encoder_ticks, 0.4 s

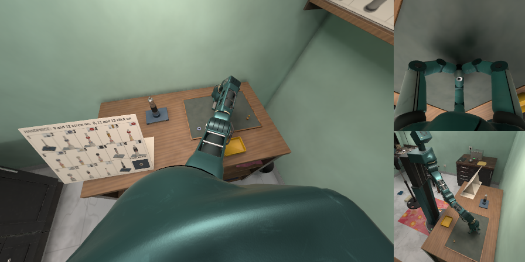R joints 40 53 46 28 -70 133, 579 -356 845, 0 0 -100, -100 -6 0, 14, tips 0 -16 135, 13 7 136, -13 8 136. Torso joints 614. Base. Camera 98 -25 1493, 48 -19 -86, -36 -93 0
2505,2653,2567,2369,1251,3564,14,0,-16,135,13,7,136,-13,8,136,614,0,0,2048

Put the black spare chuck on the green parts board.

2503,2680,2482,2370,1288,3545,0,0,-11,132,6,2,131,-6,3,131,614,0,0,2048
